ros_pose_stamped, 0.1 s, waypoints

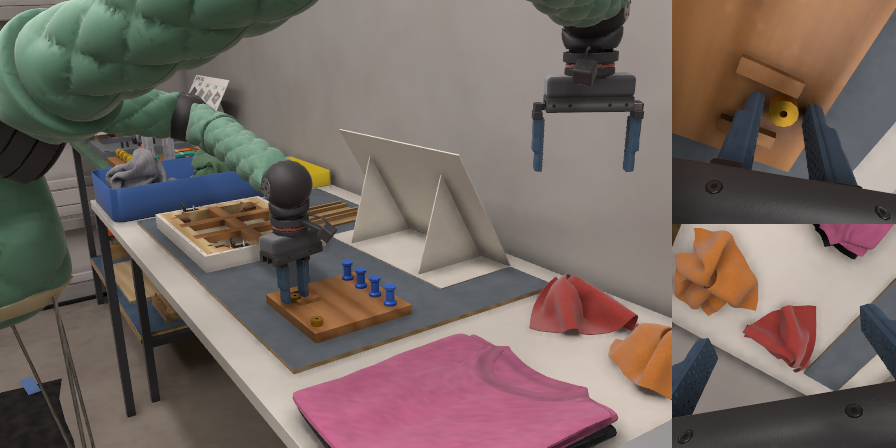R 733 -624 322, 1 0 -100, -63 78 0, 110. L 541 -174 43, 0 0 -100, -100 -4 0, 31. Base. Camera -107 -1094 530, 60 74 -30, 76 -64 -4
right_pose: {position: {x: 0.7335, y: -0.6239, z: 0.3223}, orientation: {x: -0.332, y: 0.943, z: 0.000, w: 0.003}}
right_gripper: {position: 0.1100}
left_pose: {position: {x: 0.5408, y: -0.1744, z: 0.0434}, orientation: {x: 0.720, y: -0.694, z: 0.001, w: 0.002}}
left_gripper: {position: 0.0312}
base: {forward: 0.0000, left: 0.0000, turn_left: 0.000}

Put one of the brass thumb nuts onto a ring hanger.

right_pose: {position: {x: 0.7333, y: -0.6237, z: 0.3227}, orientation: {x: -0.332, y: 0.943, z: 0.000, w: 0.003}}
left_pose: {position: {x: 0.5414, y: -0.1747, z: 0.0431}, orientation: {x: 0.720, y: -0.694, z: -0.001, w: 0.000}}
left_gripper: {position: 0.0002}
base: {forward: -0.0001, left: 0.0001, turn_left: 0.001}
